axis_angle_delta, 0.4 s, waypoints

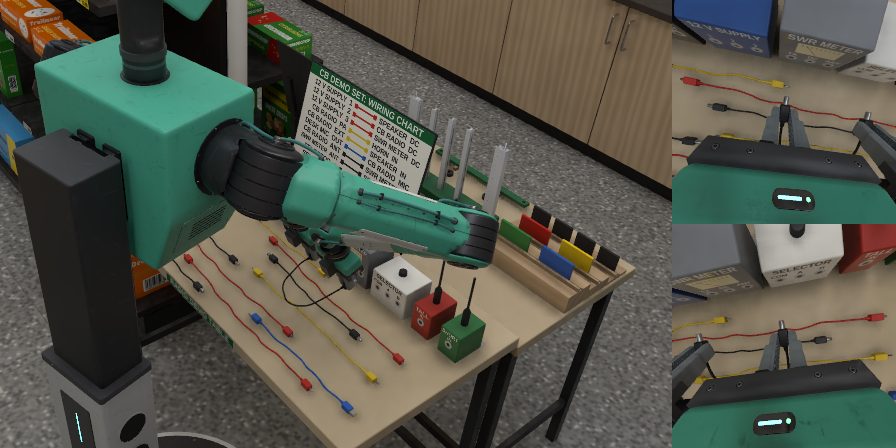R 451 -182 108, 34 -7 -94, -21 -98 0, 14. L 479 -56 109, 34 -7 -94, -20 -98 0, 14. Base. Camera -716 -950 1335, 65 46 -60, 61 -79 7

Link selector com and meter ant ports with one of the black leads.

right position: 3.3 -0.9 -3.9; gripper: 0.0
left position: 1.8 -0.6 -2.0; rotation: 0.06 0.03 -1.00 0.5; gripper: 0.0
base: 0.0 0.0 0.0
